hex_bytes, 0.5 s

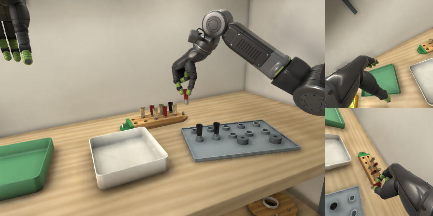R 60 193 699, 1 100 -1, -80 1 60, 3, tips 15 34 124, 16 58 125, 6 45 63, -10 43 56, -22 42 51. L -279 34 460, 0 100 0, 57 0 -82, 96, tips 15 12 123, 21 -106 124, 4 -106 125, -13 -107 122, -28 -104 102. Camera 322, -2 33 94, 100 7 0

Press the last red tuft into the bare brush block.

9DCBAA7FD7FA7FA629FFF8008008008008008008008008008008008008008008007FB7FE801800800800000800800800800800800800800800800800800800800800
